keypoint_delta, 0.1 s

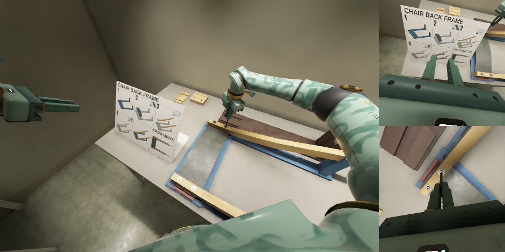R 204 464 478, 1 100 1, 38 0 -92, 5. L -354 244 294, 41 65 64, 83 2 -55, 24. Base. Head -14 49. Camera 607, 0 75 66, 100 0 0

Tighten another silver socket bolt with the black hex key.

R501506501502501494498501504 L500500502501501499501501499 B500500500 E500500
